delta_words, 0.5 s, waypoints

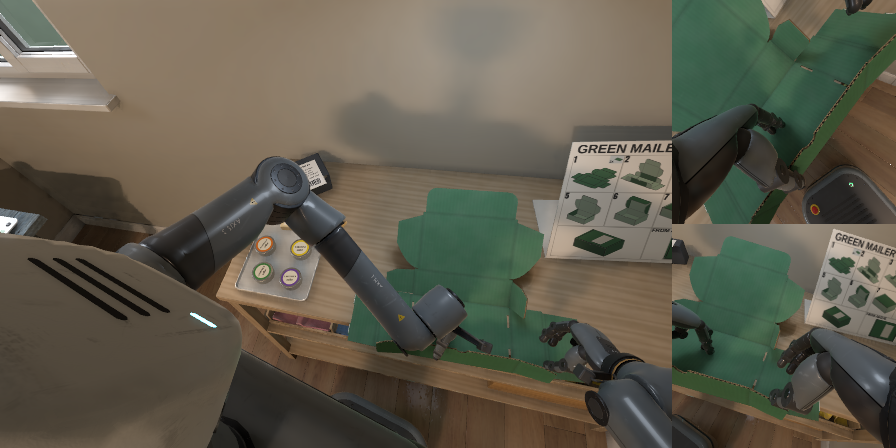R 314 764 177, -38 93 3, 34 11 94, 34, tips 17 22 123, 26 72 125, 6 72 125, -13 40 67. L 119 827 225, -19 92 -34, -46 -39 -79, 83, tips 20 -8 125, 29 -106 123, 6 -109 124, -13 -40 67. Base. Camera 1649, -12 82 56, 99 15 0

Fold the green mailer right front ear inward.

R right 15 down 50 near 15 tipaway 6 ccw 5 tipright 5t500500500i500500500m500500500r500500500 L left 2 down 8 near 1 tipnear 2 tipleft 1 open 13t498519497i500500500m500488498r500500499 B500500501
